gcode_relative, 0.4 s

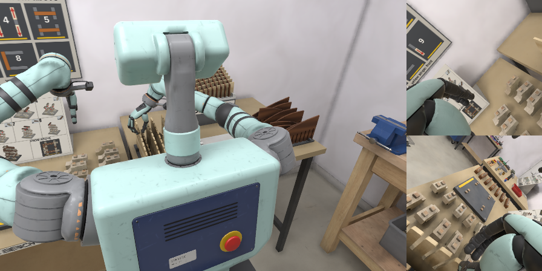R 576 -8 135, 0 0 -100, 0 100 0, 10, tips 13 28 104, 18 51 105, 4 52 105. L 537 203 263, 0 0 -100, -100 0 0, 81, tips 13 10 103, 18 -89 104, 3 -89 105. Base. Camera -317 132 658, 77 -36 -52, -40 -92 4

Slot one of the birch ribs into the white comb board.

T1 G91 G1 X-1.1 Y0.2 Z-8.8 A0.0 B0.0 C0.0 S13.9
